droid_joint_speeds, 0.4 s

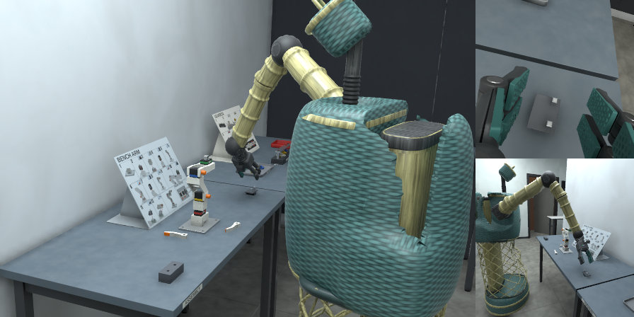R joints 127 19 -7 97 87 44 140, 772 -612 109, 14 -72 -68, -98 -19 0, 63. Torso joints 661. Base. Camera -513 1289 764, 56 -79 -25, -81 -59 3

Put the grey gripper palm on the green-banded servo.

[-0.07, 0.02, 0.00, -0.05, 0.00, -0.01, 0.01, 0.44, 0.000, 0.000, 0.000, 0.000]
